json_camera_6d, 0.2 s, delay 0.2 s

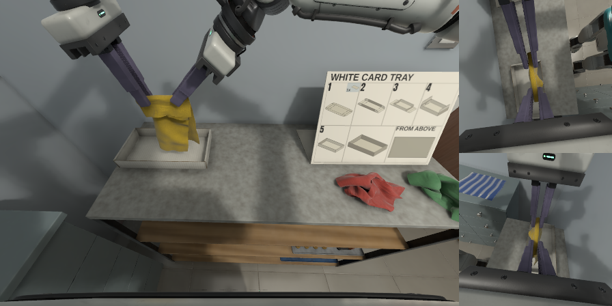R -120 -131 369, -70 41 59, 3 -81 59, 12. L -200 -130 372, 16 57 80, -2 81 -58, 13. Base. Head 0 49. Camera 1353, 0 -66 -75
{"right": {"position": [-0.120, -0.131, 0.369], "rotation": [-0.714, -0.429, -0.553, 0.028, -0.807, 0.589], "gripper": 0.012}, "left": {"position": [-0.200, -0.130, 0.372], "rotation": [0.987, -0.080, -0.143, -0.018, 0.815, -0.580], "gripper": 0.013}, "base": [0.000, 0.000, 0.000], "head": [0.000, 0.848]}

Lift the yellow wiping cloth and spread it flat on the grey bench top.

{"right": {"position": [-0.068, -0.142, 0.329], "rotation": [-0.717, -0.450, -0.533, 0.026, -0.781, 0.624], "gripper": 0.006}, "left": {"position": [-0.148, -0.141, 0.332], "rotation": [0.987, -0.084, -0.135, -0.018, 0.785, -0.619], "gripper": 0.007}, "base": [0.000, 0.000, 0.000], "head": [0.003, 0.847]}
